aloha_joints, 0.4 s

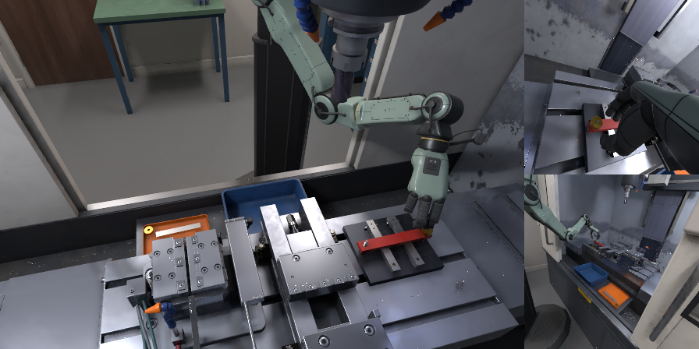R joints -64 43 80 -33 -96 51, 486 592 1050, 6 9 -99, 100 4 6, 39, tips 19 27 148, 31 85 150, 8 85 150, -13 49 80. Torso joints 669. Base. Camera 1119 414 1730, -64 -26 -73, -39 92 2
[-1.113, 0.752, 1.405, -0.575, -1.681, 0.896, 0.34, 0.019, 0.027, 0.148, 0.031, 0.085, 0.150, 0.008, 0.085, 0.150, -0.013, 0.049, 0.080, 0.669, 0.000, 0.000, 0.000]

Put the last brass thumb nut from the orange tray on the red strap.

[-1.130, 0.512, 1.808, -0.635, -1.636, 0.943, 0.34, 0.019, 0.026, 0.148, 0.032, 0.085, 0.150, 0.008, 0.085, 0.150, -0.013, 0.049, 0.079, 0.669, 0.000, 0.000, 0.000]
